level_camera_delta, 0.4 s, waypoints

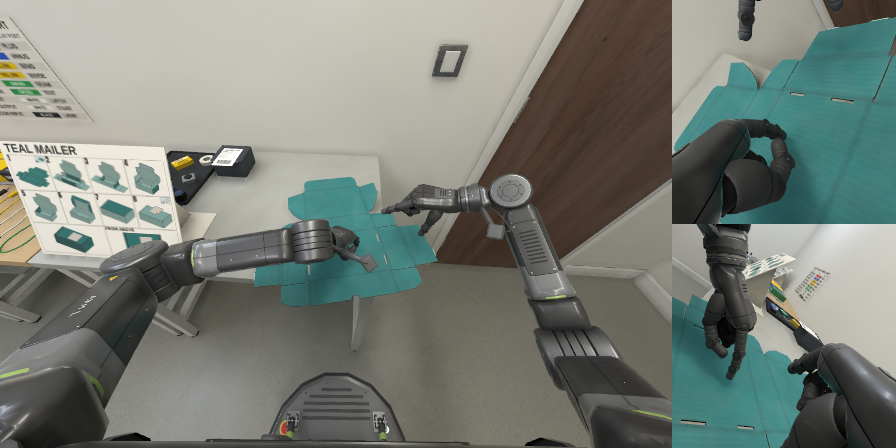R 175 429 391, -42 90 15, -86 -44 26, 71, tips 15 -12 123, 16 105 124, 6 43 74, -10 40 66, -22 39 60. L 17 507 326, 0 100 0, -44 0 -90, 0, tips 33 -78 95, 29 -110 122, 6 -40 64, -10 -38 59, -22 -37 55. Base. Camera 1383, 0 75 67, 100 0 0

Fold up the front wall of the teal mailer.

R498509445502541509499t500500500i500500500m500500501r500500500l500500500 L466500519500545500500t500500500i500500500m500500500r500500500l500500500 B500500500
